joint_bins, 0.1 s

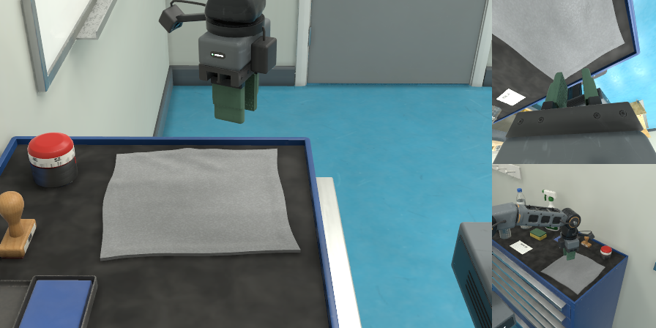R joints -73 31 77 0 72 7, 209 500 1028, -1 0 -100, 91 -41 -1, 28. Torso joints 469. Camera -554 487 1424, 84 0 -54, 0 -100 0

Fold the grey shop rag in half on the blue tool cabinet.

136 129 132 128 124 106 75 128
